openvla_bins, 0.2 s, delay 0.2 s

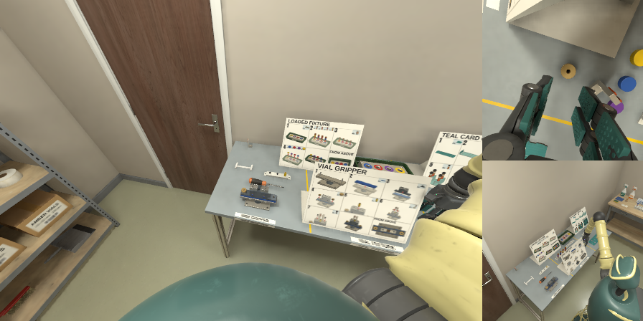R 794 227 697, 4 73 68, 23 -67 70, 38. Camera 751, -3 -73 -69

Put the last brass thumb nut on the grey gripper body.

125 139 139 128 128 128 88
